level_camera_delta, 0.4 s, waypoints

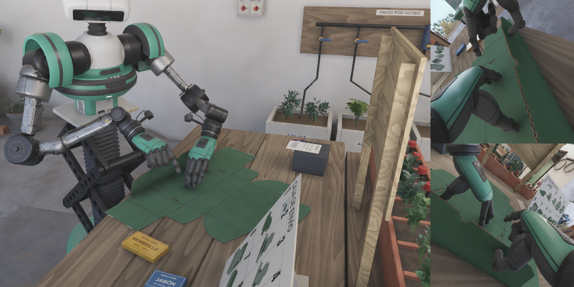R -164 560 1047, 24 96 -16, 80 -29 -53, 44, tips 16 17 107, 18 108 123, 6 44 74, -10 41 66, -22 39 59. L -61 610 1100, 0 100 -2, 49 2 87, 96, tips 15 12 123, 21 -106 124, 4 -107 125, -13 -107 122, -28 -104 102. Base. Camera 1406, 0 41 91, 100 0 0

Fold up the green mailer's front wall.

R519509485500500500499t499501500i500500500m500500500r500500500l501500500 L499506503503501500499t500501500i500500500m503506502 B500500500
